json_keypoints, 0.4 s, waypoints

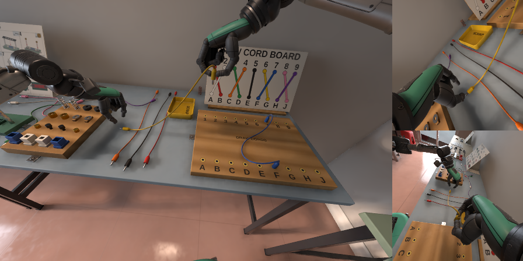R 554 -137 1025, -27 15 -95, 51 86 0, 2, tips 17 34 106, 18 56 109, 6 45 63, -10 43 55, -22 42 51. L 629 166 861, 1 0 -100, -85 53 -1, 12, tips 15 -28 124, 15 -66 125, 7 -43 74, -10 -40 66, -22 -40 59. Base. Camera 215 -18 1162, 70 -18 -69, -19 -98 6
{"right": {"points": [585.5, -155.4, 1139.3, 548.0, -146.2, 1025.2, 559.1, -127.4, 1025.1], "thumb": [16.8, 33.5, 106.4], "index": [18.4, 56.1, 109.0], "middle": [6.4, 44.6, 62.8], "ring": [-10.3, 42.7, 55.4], "little": [-22.3, 41.8, 50.6]}, "left": {"points": [628.3, 166.6, 981.2, 615.9, 174.7, 861.1, 642.8, 157.7, 861.4], "thumb": [15.4, -27.9, 124.2], "index": [15.1, -66.3, 125.3], "middle": [6.6, -43.1, 74.3], "ring": [-9.9, -40.4, 66.1], "little": [-21.5, -39.5, 59.2]}, "base": [0.0, 0.0, 0.000]}

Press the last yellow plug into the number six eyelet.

{"right": {"points": [584.7, -154.8, 1139.3, 548.6, -145.0, 1024.9, 558.8, -127.8, 1024.9], "thumb": [16.1, 38.4, 103.4], "index": [20.5, 45.0, 102.3], "middle": [6.4, 44.7, 62.7], "ring": [-9.8, 41.4, 56.8], "little": [-21.4, 41.7, 51.4]}, "left": {"points": [623.3, 160.9, 945.7, 609.0, 165.4, 825.6, 639.6, 155.8, 825.8], "thumb": [15.3, -28.0, 124.2], "index": [14.6, -66.2, 125.2], "middle": [6.6, -43.2, 74.5], "ring": [-9.9, -40.5, 66.2], "little": [-21.2, -39.4, 58.6]}, "base": [-0.1, -0.5, 0.000]}
